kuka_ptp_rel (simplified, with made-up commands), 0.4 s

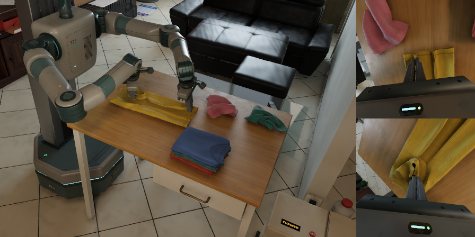R joints 87 33 -81 120 -76 80 -125, 452 -30 805, -20 32 -93, 49 -79 -38, 2. L joints 94 5 -92 61 -98 100 -122, 734 45 792, 7 26 -96, 5 -96 -26, 4. Torso joints 501. Base. Camera 1189 -1152 1728, -31 72 -62, 89 45 7

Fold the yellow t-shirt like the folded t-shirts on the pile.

R: PTP_REL {A1 -0.06, A2 -0.22, A3 -0.07, A4 -0.13, A5 -0.13, A6 -0.06, A7 0.07}
R: GRIP(0.0)
L: PTP_REL {A1 0.00, A2 0.25, A3 0.01, A4 0.35, A5 0.01, A6 0.02, A7 0.10}
L: GRIP(0.0)
